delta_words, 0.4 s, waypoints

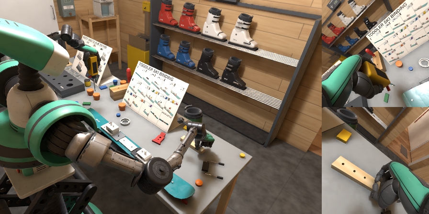R 240 794 831, -2 100 -2, 71 3 70, 0, tips 18 39 105, 18 59 107, 6 44 65, -10 42 57, -22 41 52. L -349 505 1139, -1 100 1, -71 0 -70, 36, tips 16 -21 125, 21 -72 125, 4 -72 125, -13 -64 122, -28 -68 109. Base. Camera 817, 3 55 83, 100 -5 0

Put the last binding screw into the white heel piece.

R right 1 up 8 tipaway 0 open 1t501502499i500497499m500500500r500500500l501500500 L up 1 close 15t503464487i500523492m500512496r500503498l500500500 B500500500
